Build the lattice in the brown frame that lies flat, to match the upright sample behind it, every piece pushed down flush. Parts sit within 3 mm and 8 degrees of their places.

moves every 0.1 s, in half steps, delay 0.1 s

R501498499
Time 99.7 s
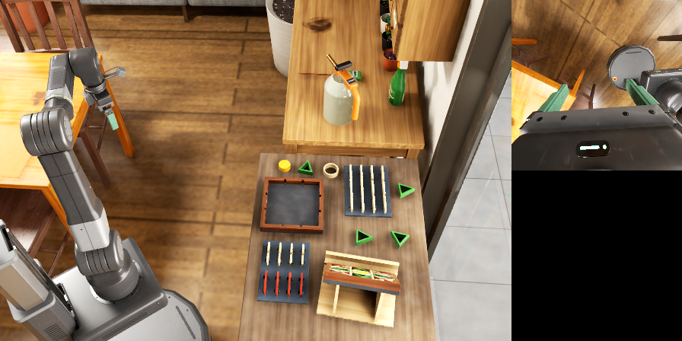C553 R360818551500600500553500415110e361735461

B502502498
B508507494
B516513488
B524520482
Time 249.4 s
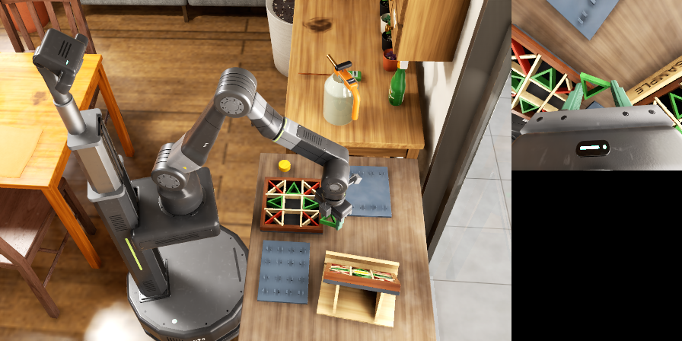C553 R534867475500600500561500420052e468749504

R447500514500538500500
R449500516500536500500
R447498517500536500500
R447496517500536500500
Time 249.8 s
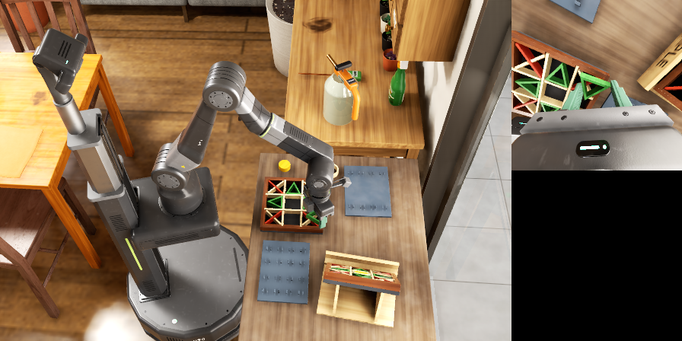C553 R523867478500600500536500407052e461745506

R446498516500538500500
R447500514500538500500
R449500516501536501500
R450500517501534501500
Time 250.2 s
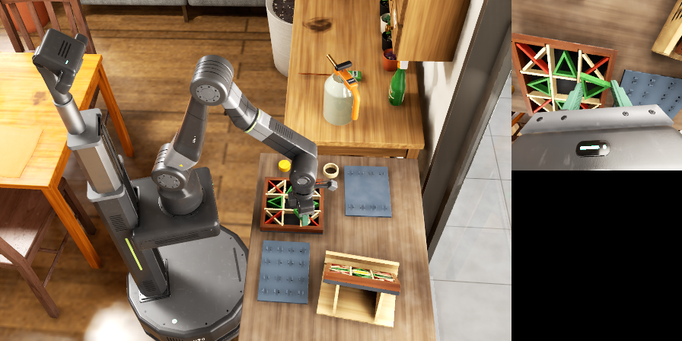C553 R513867481500600500512500401052e455742507

R457502513499530501500
R469504511499522501500
R484508507500512500500
R496512501
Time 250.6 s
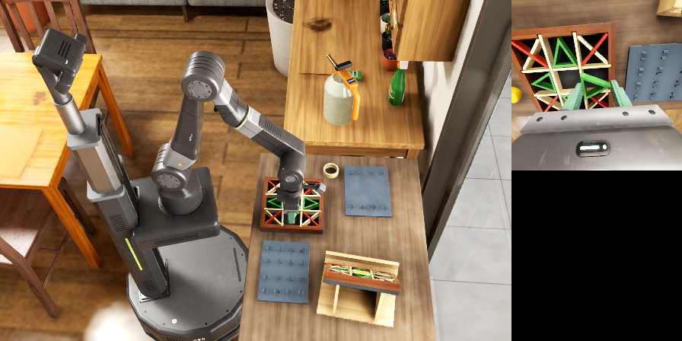C553 R505868484499600500492500400052e450740509

R500510500
R500506500
hold
hold
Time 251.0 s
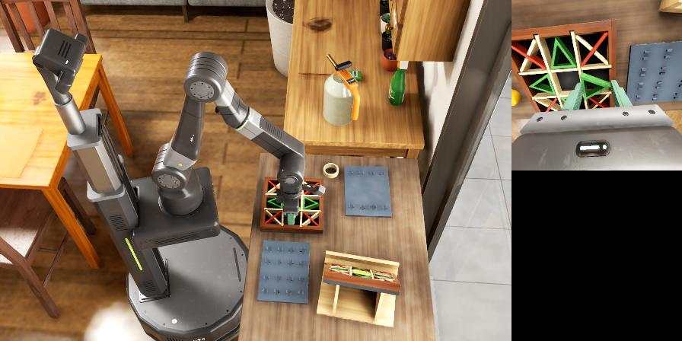C553 R505870483499600500491500400052e452740509

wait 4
R499502501
R500506503
R500510503
R500510500
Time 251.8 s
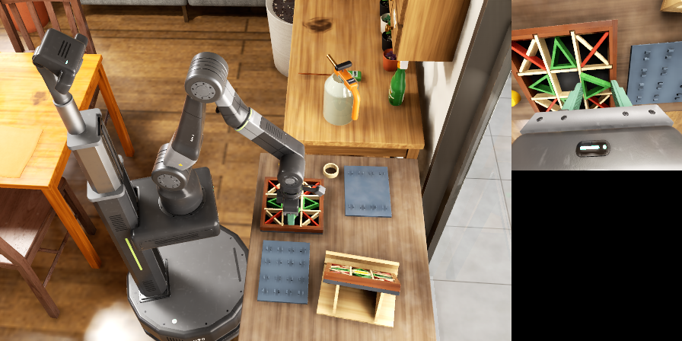C553 R506871484499600500491500400052e453741508

R500512500
R499514501
hold
hold
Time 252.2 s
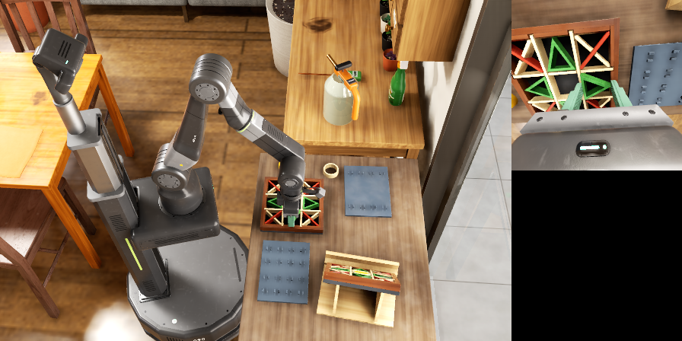C553 R506874484499600500491500400052e455742508

hold
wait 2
R500500500500500500514
R500500500500500500510
hold
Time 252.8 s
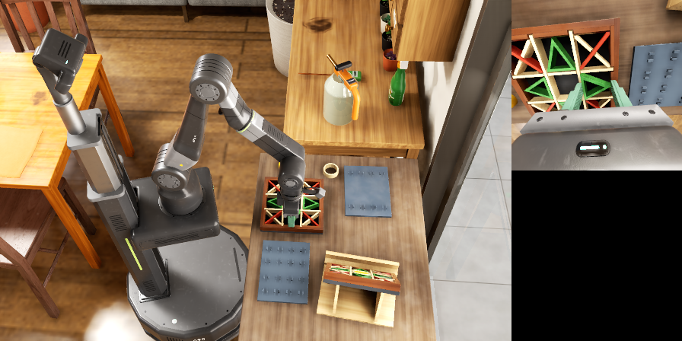C553 R506874484499600500491500400052e455742508

hold
hold
hold
R497492500
R497480500
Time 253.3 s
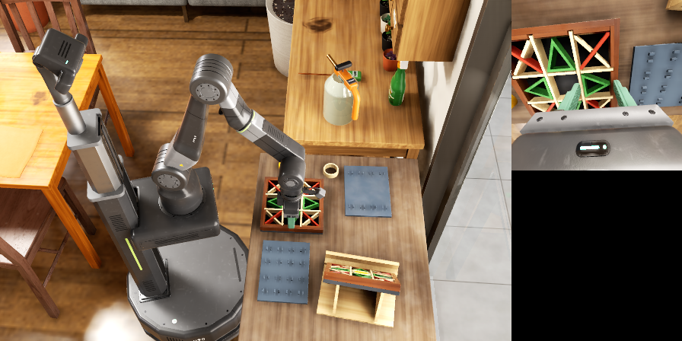C553 R506874484499600500491500400062e455742508

R499478501500500500476
R499488501
hold
hold
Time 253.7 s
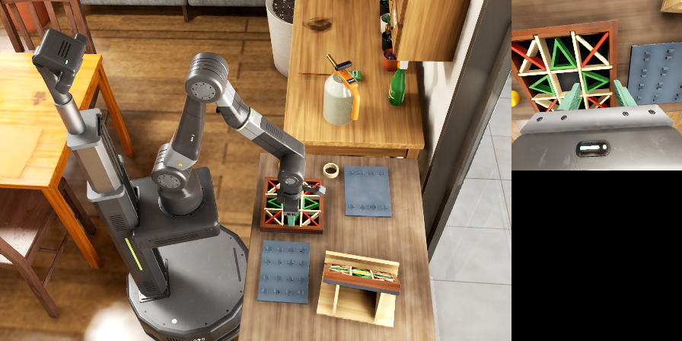C553 R506871484499600500491500400062e452741508

hold
hold
R500504500
R499512501
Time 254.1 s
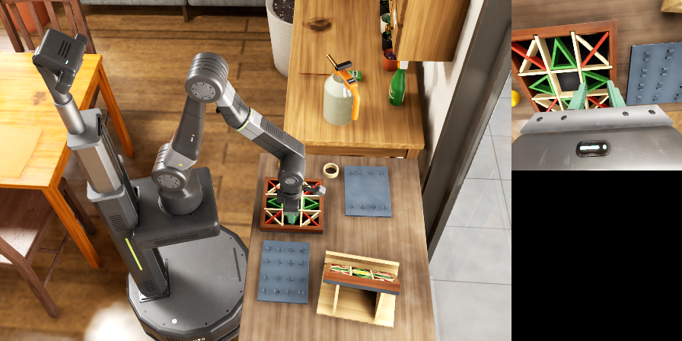C553 R506871484499600500491500400038e453741508

R497518500
R497516500
R500510500
hold
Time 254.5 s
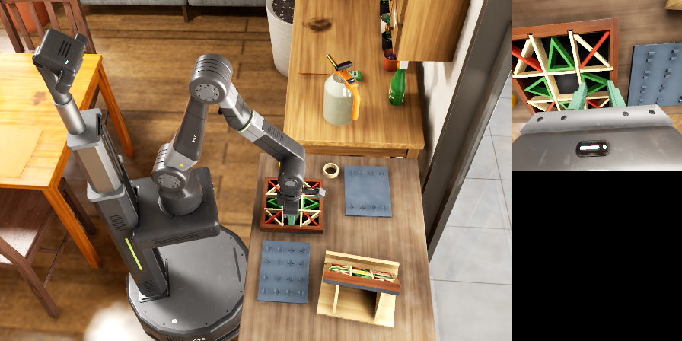C553 R506874484499600500491500400038e455742508

hold
R508482511
R521464527500500500528
R537466553
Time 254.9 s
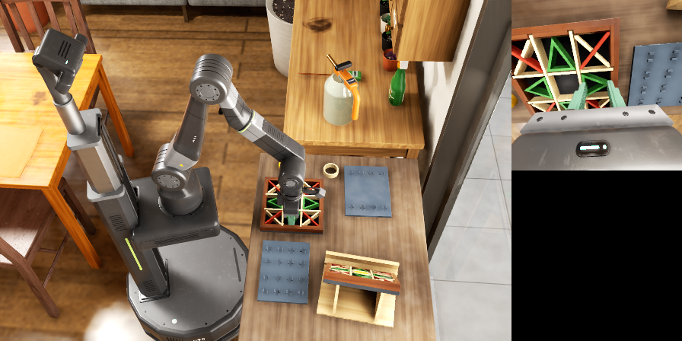C553 R506873484499600500491500400038e454742509

R552482575
R559494585
R559498585
R559496585
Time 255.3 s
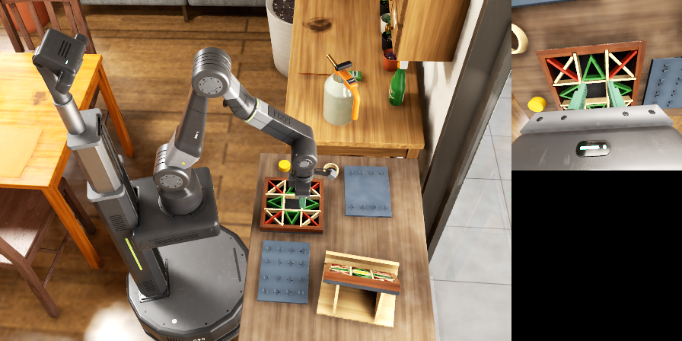C553 R517868499499600500491499400038e456742515

R562496588
R560496589501500499500
R558500586
R556504582
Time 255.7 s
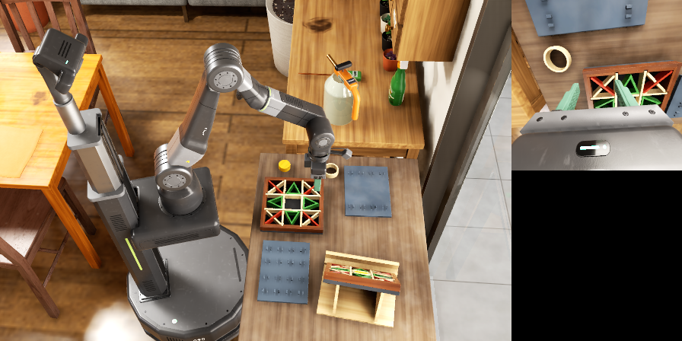C553 R530868518499600500491499400066e463746523

R554512573
R539520552
R521524527
R507516507
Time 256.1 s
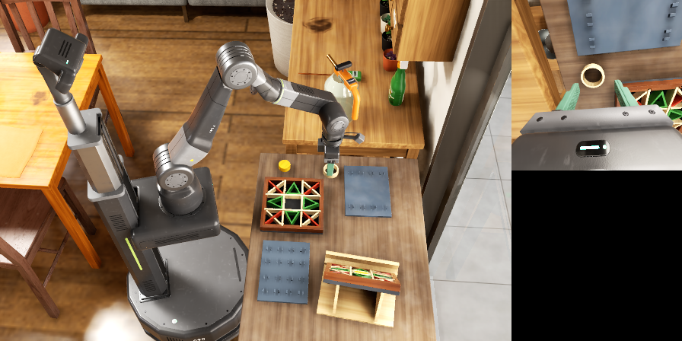C553 R541871534499600500491500400066e472753532

hold
hold
R497498500
R497500500
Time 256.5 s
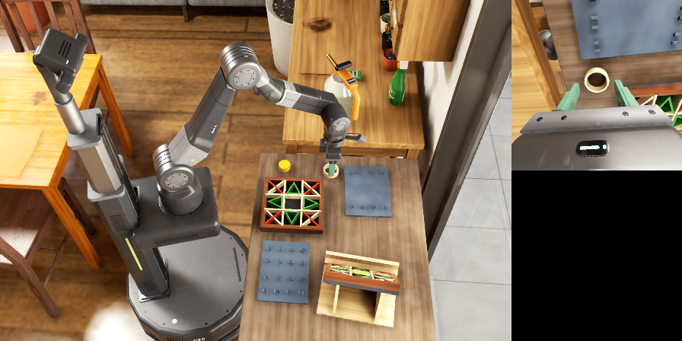C553 R542873534499600500491500400066e472753532

R499510499
R499522499
R500528500
R499524501500500500460
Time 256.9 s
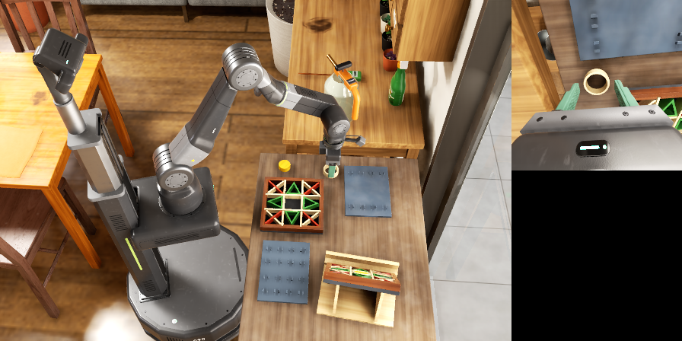C553 R542876534499600500491500400066e474754532

R497516500500500500460
R499508499500500500460
R499502499500500500460
R499500499499500499490
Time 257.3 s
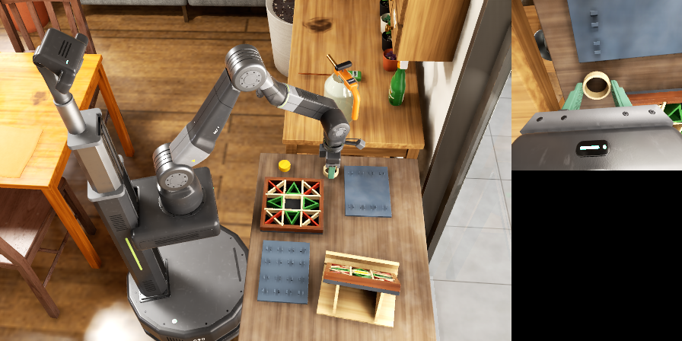C553 R542879534499600500491500400052e476756533

R499500499499500499490
R499500499500500500490
hold
hold
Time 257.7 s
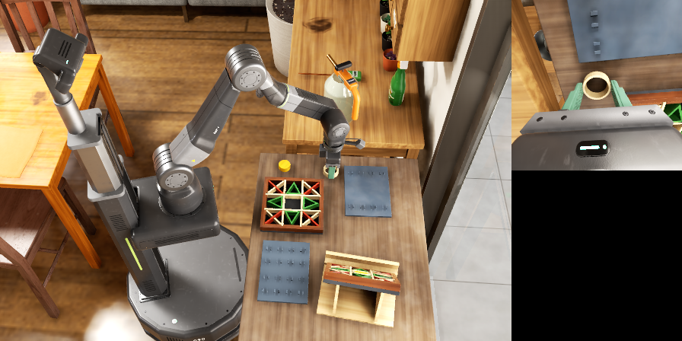C553 R542879534499600500491500400052e476756533

hold
R499470499
R492442494
R469436474
R447450451
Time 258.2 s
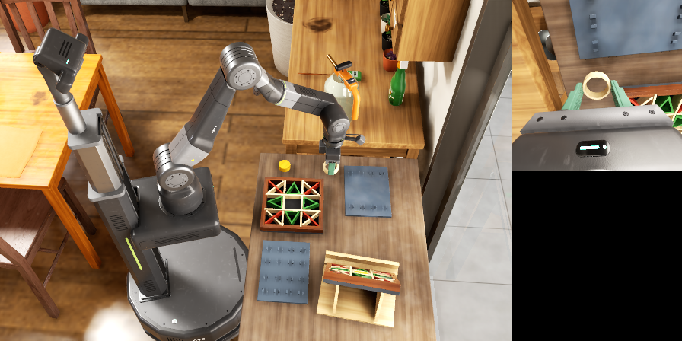C553 R541872533500600500491500400052e472753532

R431470434
R424488426500500500500
R422498425
R424500426
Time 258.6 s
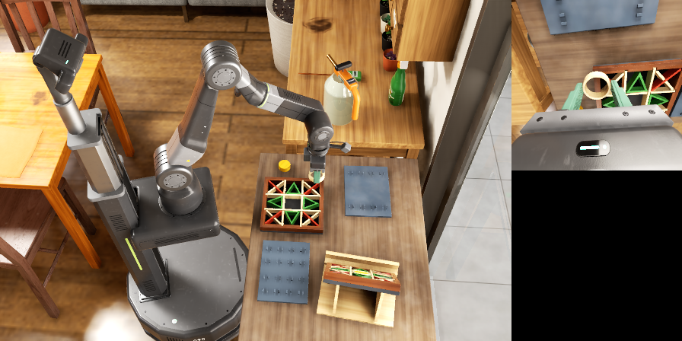C553 R526866518500600500491500400052e460745524

R424500426
R428500428
R442502442
R458504460
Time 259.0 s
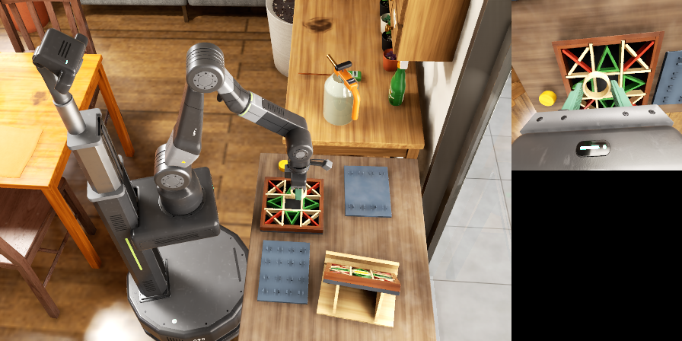C553 R511867503500600500491500400052e451740517

R479510478
R493514493
R500512500
R500506500
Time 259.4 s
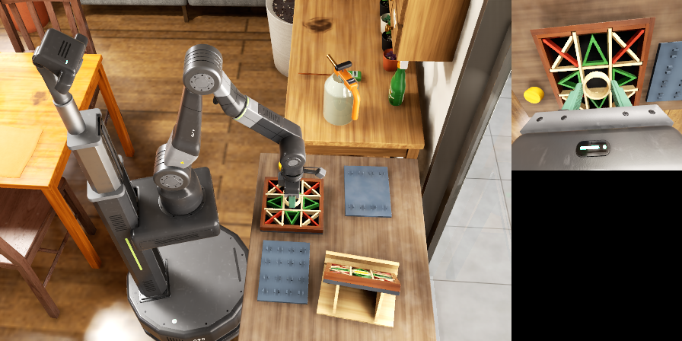C553 R507869499500600500491500400052e450740515

hold
hold
R499500501
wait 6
R500502500
R500506500
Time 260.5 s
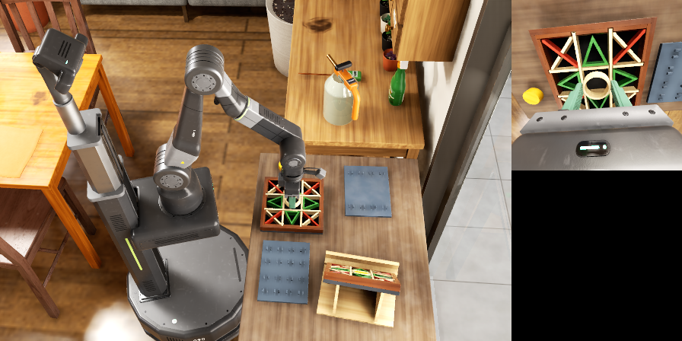C553 R507870499500600500491500400052e450740515

R500510500
R497512500
R499514501
R499514501
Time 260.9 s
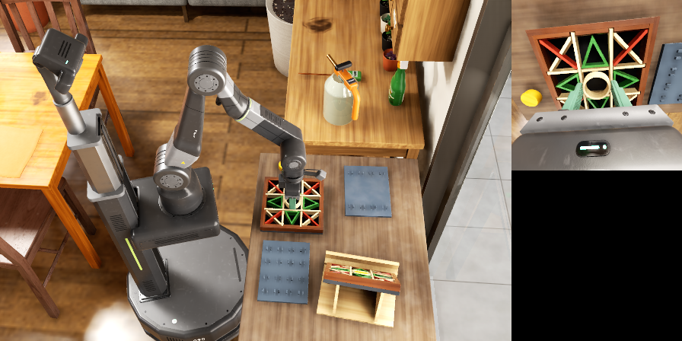C553 R507872499500600500491500400052e453741515

hold
hold
hold
hold
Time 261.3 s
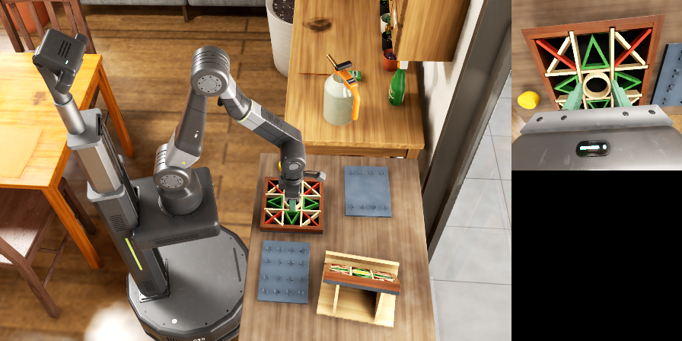C553 R507874499500600500491500400052e454741515

R500500500
hold
hold
hold
R497500500500500500514
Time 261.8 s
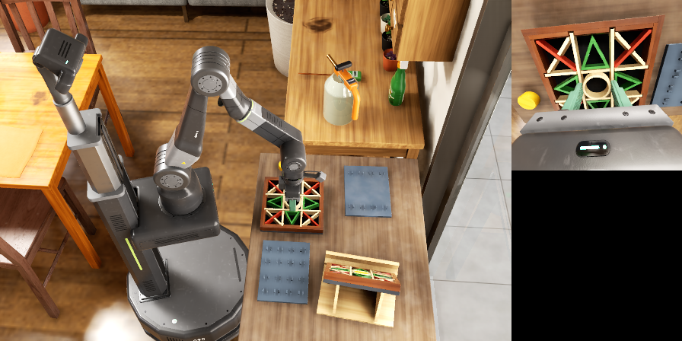C553 R507874499500600500491500400052e454741515

R497500500500500500510
hold
hold
hold
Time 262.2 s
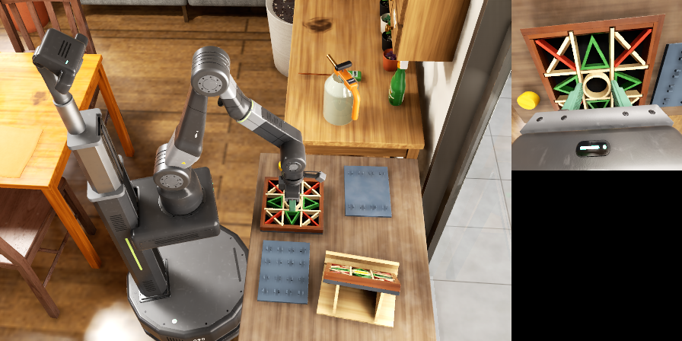C553 R507874499500600500491500400062e454741515

hold
R499496501
R499488501
R499480501
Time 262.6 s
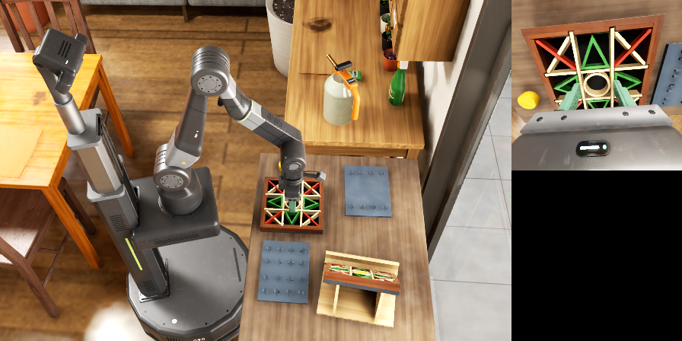C553 R507873499500600500491500400062e453741515

R497484500
hold
hold
R500500500500500500476
hold
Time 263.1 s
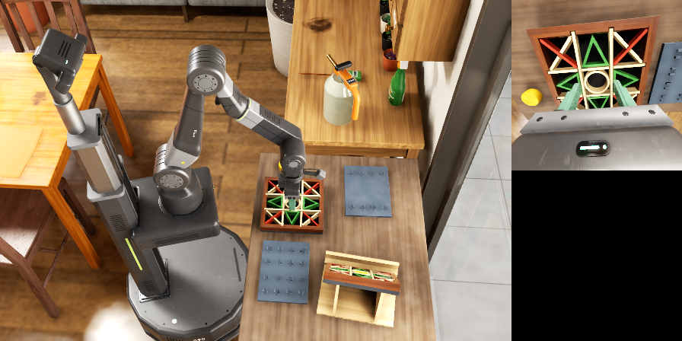C553 R507871499500600500491500400062e452740515

hold
R499498499
hold
hold
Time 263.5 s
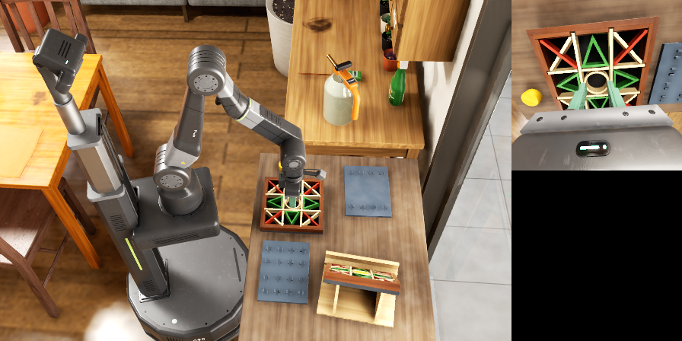C553 R507871499499600500492500400038e452740515

R499500501
R499508501
R499516501
R499516501
R497514500
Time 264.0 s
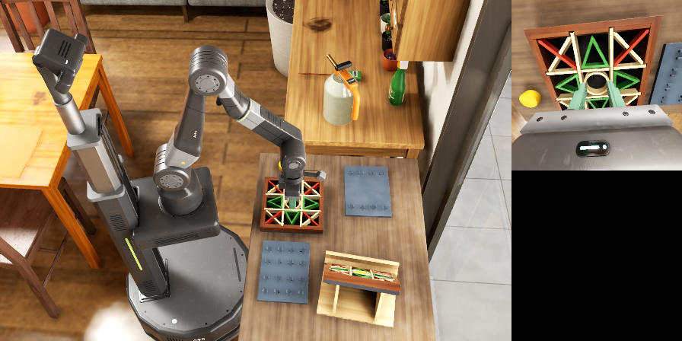C553 R507874499499600500491500400038e454741515

hold
hold
R497484508
R497466523500500500516
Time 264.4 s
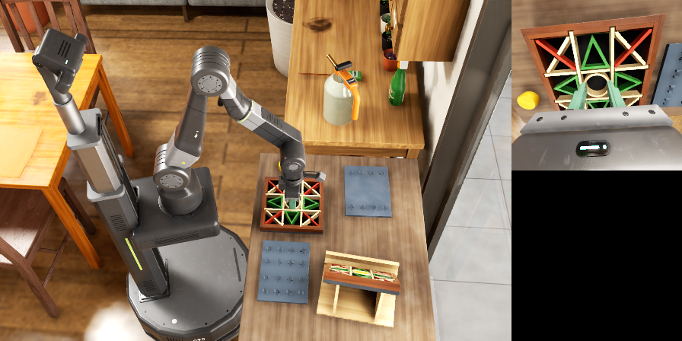C553 R507874499500600500492500400038e454741515

R493464551
R489476578
R488488592
R488496595
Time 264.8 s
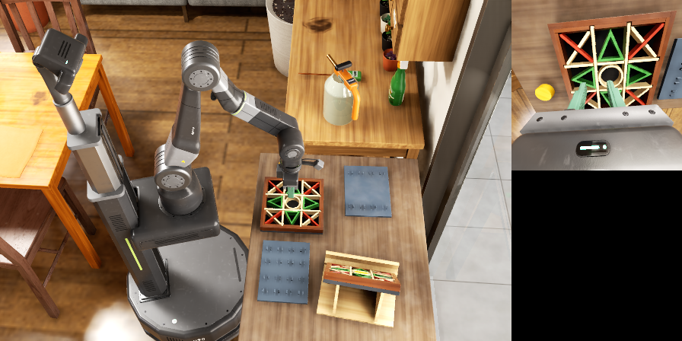C553 R506868511500600500492500400051e446738521

R488500595
R488502592
R488508586
R490514573
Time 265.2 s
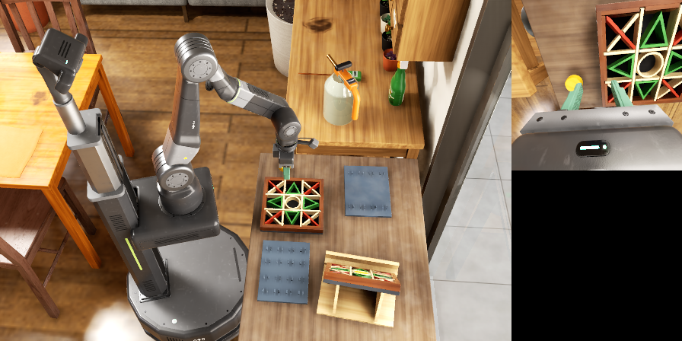C553 R503868531500600499491499400054e444738528

R492520549
R497522525
R498514510
hold
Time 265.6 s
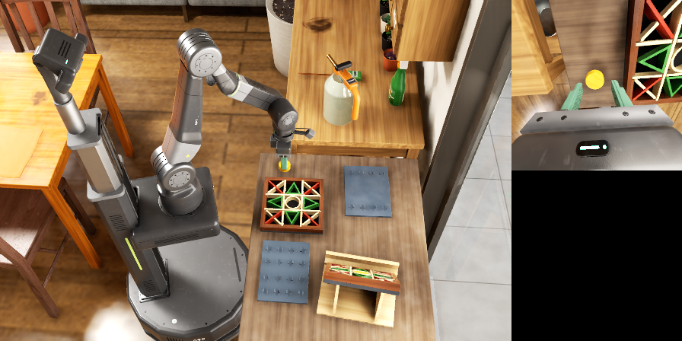C553 R502872541500600500491500400054e447740532

hold
hold
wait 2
R500500497
hold
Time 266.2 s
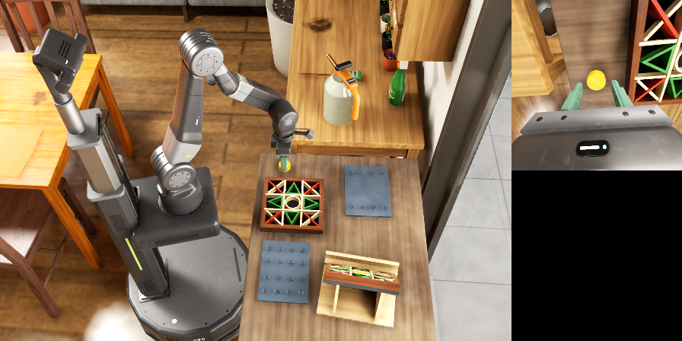C553 R502873541500600500492500400054e447740532

hold
hold
R499512499
R497524500
R497528500
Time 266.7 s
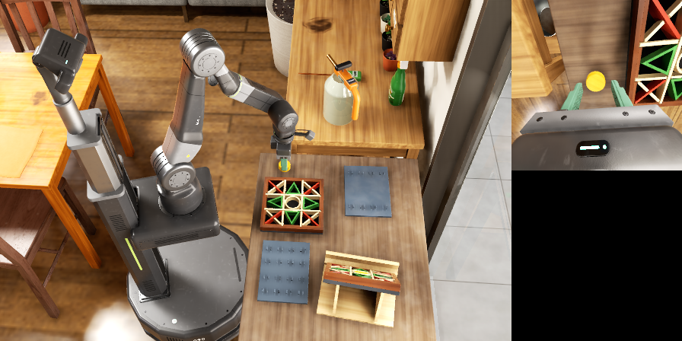C553 R502875541500600500492500400054e449741533

R499524501500500500460
R497516500500500500460
R499508501500500500460
hold
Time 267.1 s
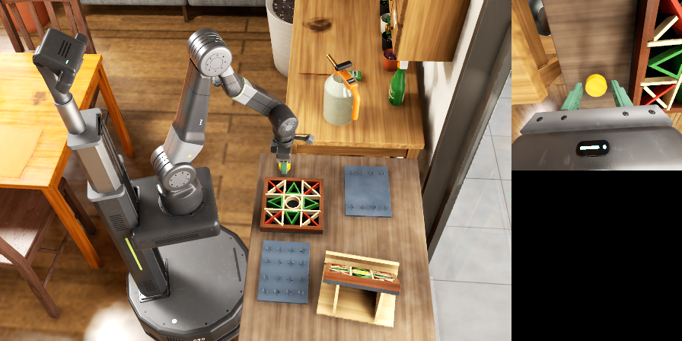C553 R502879541500600500491500400054e452743535

R499500499
R499500499500500500460
hold
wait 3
R499468496
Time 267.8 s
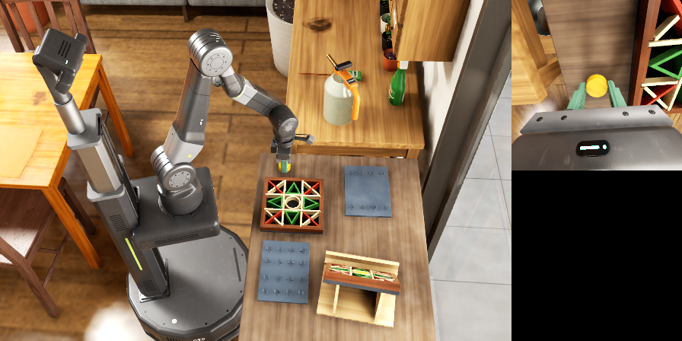C553 R502879541499600500492500400040e453743535

R499440484
R502438451
R506456417
R511474396
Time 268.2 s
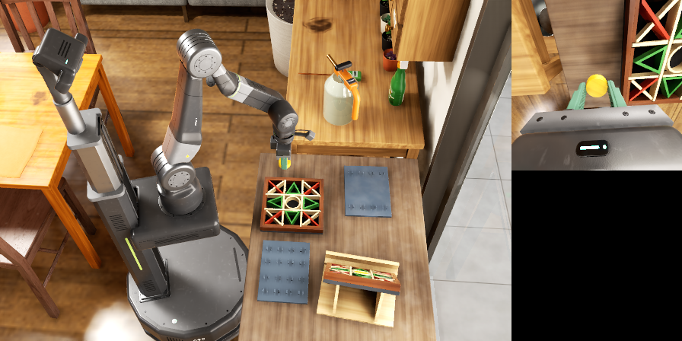C553 R502869534500600500492500400040e444738527

R512490389
R515498386
R515502389
R512504408
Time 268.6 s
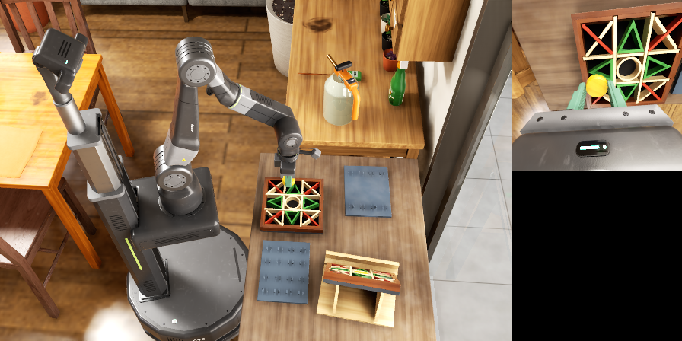C553 R505867513499600501492501400040e445738520

R508508434
R505512465
R502514490
R499510501
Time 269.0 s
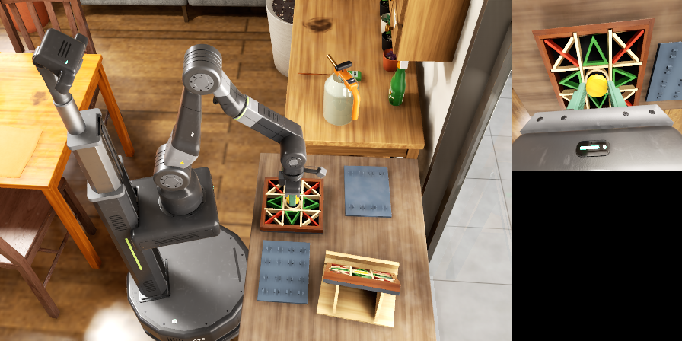C553 R507869498499600500492500400040e450740515

R500506503
hold
hold
hold
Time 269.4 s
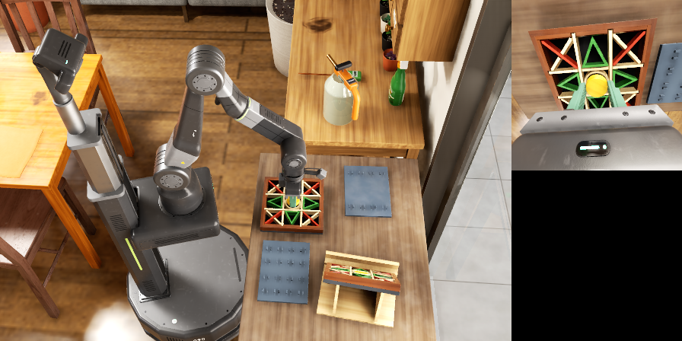C553 R508870499499600500492500400040e451740515

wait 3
R497502500
R497506500
R497508500
R497510500
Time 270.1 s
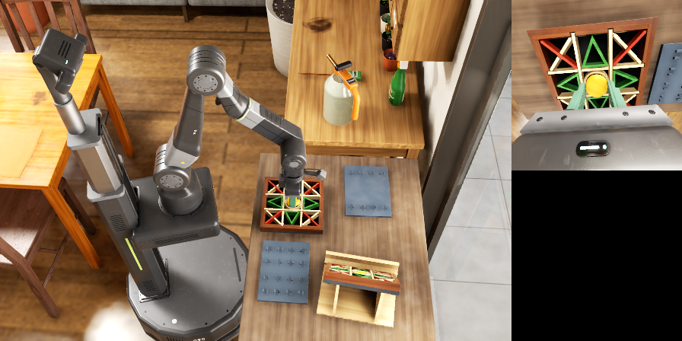C553 R507871498499600500492500400040e452740515

R499512501
R499512501
R499508501
hold
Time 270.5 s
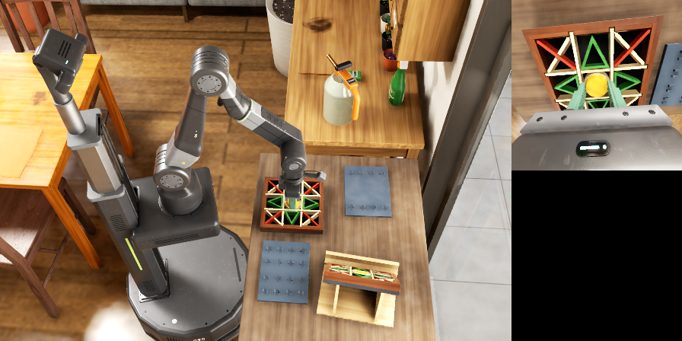C553 R507874499499600500492500400040e454741515

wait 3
R497498500500500500514
R497498500500500500510
hold
R500500500
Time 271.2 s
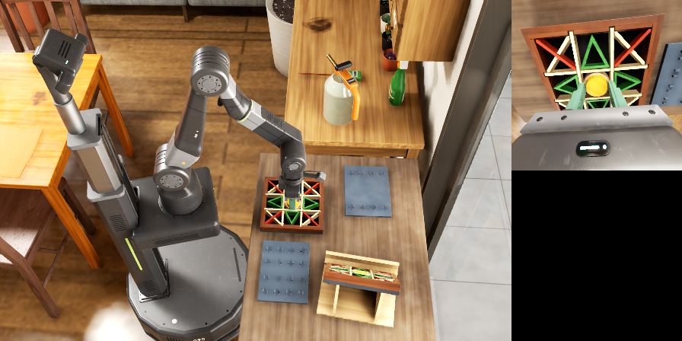C553 R507874499499600500492500400050e454741515

hold
hold
R497492500
R497480500
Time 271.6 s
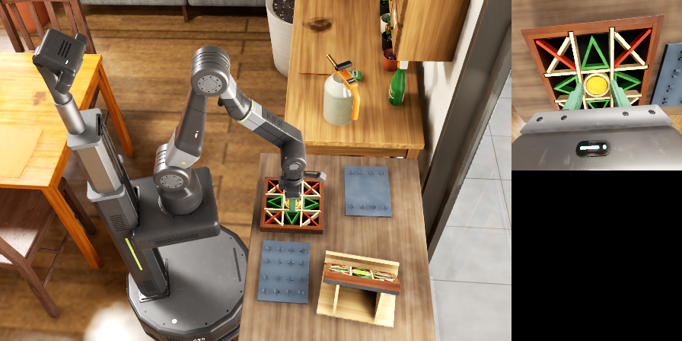C553 R507873499499600500492500400050e454741515

R499478501500500500470
hold
R500498500
hold
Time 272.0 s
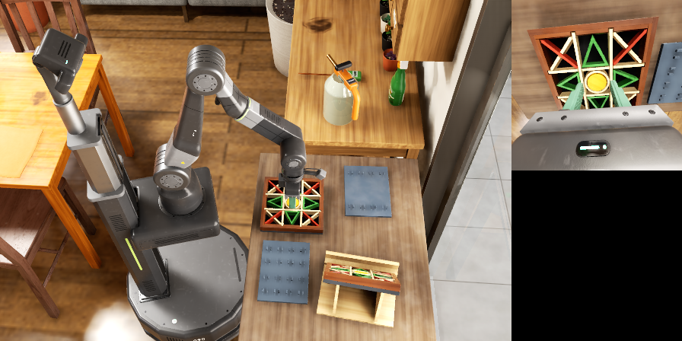C553 R507871499499600500492500400038e452740515

hold
hold
R497504500
R497514500
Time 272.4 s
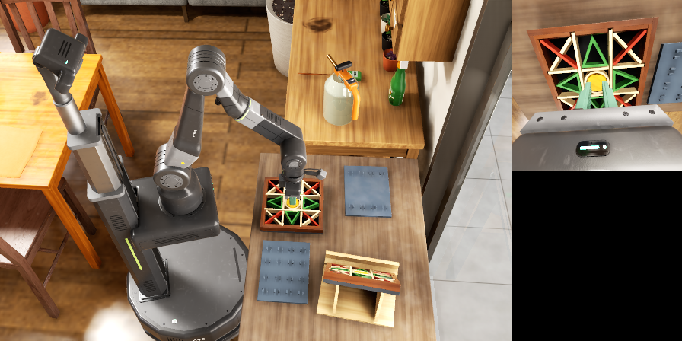C553 R507871499499600500492500400020e452740515

R500518500
R500518500
R497512500
R497506500
